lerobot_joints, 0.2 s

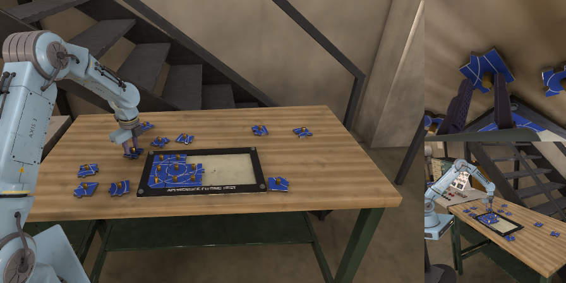R joints -42 42 -8 95 -5 51 94, 499 332 31, 0 1 -100, 97 23 0, 30. Torso joints 521. Base. Camera 178 -485 594, 54 63 -56, 75 -66 -3
{"j1.pos": -42.0, "j2.pos": 41.9, "j3.pos": -7.6, "j4.pos": 94.6, "j5.pos": -5.4, "j6.pos": 51.1, "j7.pos": 93.8, "grip.pos": 42, "t1.pos": 521.4, "forward.pos": 0.0, "left.pos": 0.0, "turn_left.pos": 0.0}

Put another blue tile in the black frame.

{"j1.pos": -42.1, "j2.pos": 42.1, "j3.pos": -7.6, "j4.pos": 95.2, "j5.pos": -5.0, "j6.pos": 50.1, "j7.pos": 94.1, "grip.pos": 0, "t1.pos": 521.4, "forward.pos": 0.0, "left.pos": 0.0, "turn_left.pos": 0.0}
